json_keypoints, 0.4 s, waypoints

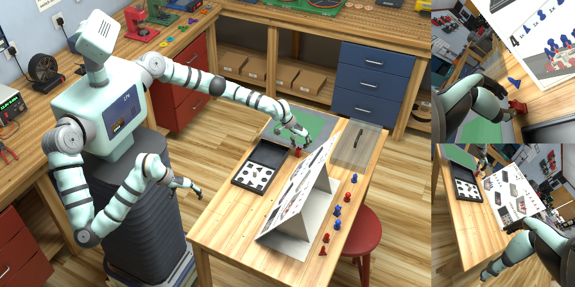R 381 -101 204, 0 0 -100, 87 50 0, 81, tips 13 -10 103, 18 89 104, 3 90 105. L 602 442 66, -1 0 -100, -95 -30 0, 30, tips 12 -18 104, 17 -61 105, 4 -61 105. Base. Camera 975 -812 1320, -39 61 -69, 87 49 -6
{"right": {"points": [380.2, -100.6, 323.8, 337.2, -125.9, 203.6, 424.4, -75.7, 204.0], "thumb": [12.7, -10.5, 103.3], "index": [17.8, 89.1, 104.2], "middle": [3.4, 89.7, 105.2]}, "left": {"points": [602.7, 442.0, 186.0, 578.1, 434.9, 66.2, 625.8, 450.0, 65.9], "thumb": [12.3, -18.1, 104.2], "index": [17.3, -60.7, 105.4], "middle": [3.7, -60.7, 105.0]}, "base": [0.0, 0.0, 0.000]}

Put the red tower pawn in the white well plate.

{"right": {"points": [380.0, -101.0, 323.5, 337.7, -126.6, 203.1, 424.8, -76.2, 203.9], "thumb": [12.6, -10.3, 103.3], "index": [17.8, 89.0, 104.3], "middle": [3.4, 89.6, 105.3]}, "left": {"points": [602.1, 442.3, 156.0, 577.1, 439.2, 36.1, 626.7, 445.6, 36.0], "thumb": [12.4, -18.4, 104.2], "index": [16.9, -59.4, 104.9], "middle": [3.7, -60.3, 105.0]}}
